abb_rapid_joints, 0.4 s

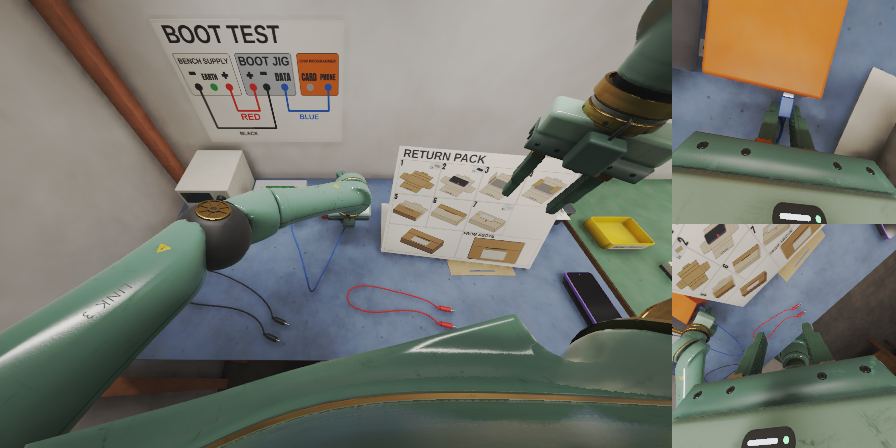R joints 130 88 -100 138 -120 134 -129, 276 -351 354, 0 0 -100, -74 -67 -1, 50. L joints 75 -21 -111 42 85 -66 82, 515 -141 39, 34 -8 -94, -22 -97 0, 16. Torso joints 376. Base. Head -13 55. Camera 122 -16 602, 56 -13 -82, -22 -97 0
T_ROB_R: MoveAbsJ [130.3,88.3,-99.9,138.0,-119.6,133.6,-129.1], vmax, fine, tool0;
T_ROB_R: g_MoveTo 50.0;
T_ROB_L: MoveAbsJ [74.9,-20.7,-111.4,42.0,84.8,-65.9,81.7], vmax, fine, tool0;
T_ROB_L: g_MoveTo 16.0;
Set_torso [376.2];
Set_base [0.0,0.0,0.0];
Set_head [-12.9,55.1];

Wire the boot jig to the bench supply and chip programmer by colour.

T_ROB_R: MoveAbsJ [130.2,88.1,-100.0,137.7,-119.6,133.4,-129.2], vmax, fine, tool0;
T_ROB_L: MoveAbsJ [74.1,-22.1,-110.7,38.0,85.1,-65.0,78.4], vmax, fine, tool0;
T_ROB_L: g_MoveTo 0.0;
